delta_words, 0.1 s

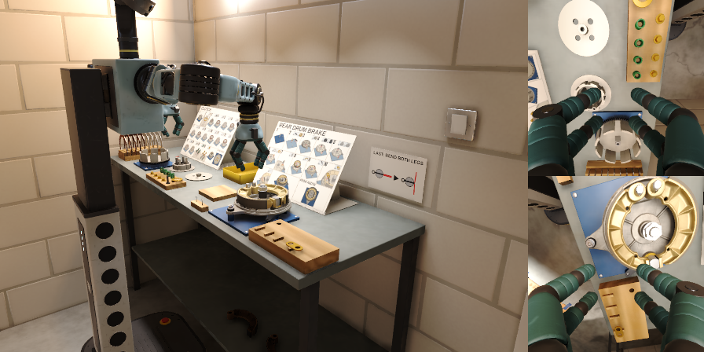R -45 327 1216, 0 100 -1, 91 0 41, 45, tips 19 -30 131, 19 30 131, -19 30 131, -19 -30 131. L -422 328 1770, 0 100 0, -81 0 -58, 32, tips 19 24 131, 19 -24 131, -19 -24 131, -19 23 131. Base. Camera 527, 0 29 96, 100 0 0

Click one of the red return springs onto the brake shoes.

R right 0 tipaway 0 open 1i500501500m500501500r500499500 L right 0 tipaway 0t500501500i500500500m500499500r500501500 B506546499
